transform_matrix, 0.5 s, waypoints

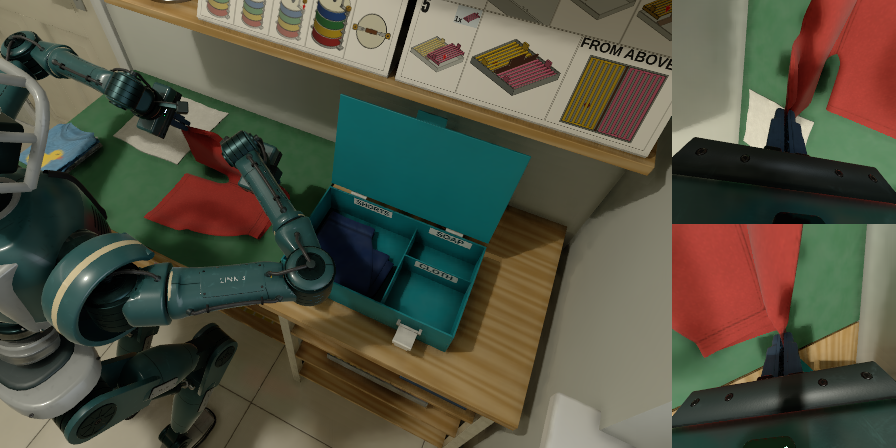R 484 -171 856, 41 6 -91, 90 13 42, 3. L 460 89 925, 52 7 -85, -84 -13 -53, 3. Base. Camera -10 -695 1679, 48 33 -82, 57 -82 1
right matrix: -0.143 0.900 0.411 0.484 0.990 0.130 0.060 -0.171 0.000 0.415 -0.910 0.856; gripper: 0.003
left matrix: 0.147 -0.839 0.523 0.460 -0.989 -0.128 0.073 0.089 0.006 -0.528 -0.849 0.925; gripper: 0.003
base: 0.000 0.000 0.000

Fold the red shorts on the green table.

right matrix: -0.143 0.899 0.413 0.450 0.990 0.130 0.060 -0.174 0.000 0.418 -0.909 0.853; gripper: 0.000
left matrix: 0.148 -0.855 0.497 0.403 -0.989 -0.130 0.071 0.081 0.004 -0.502 -0.865 0.918; gripper: 0.000
base: 0.001 0.001 0.000
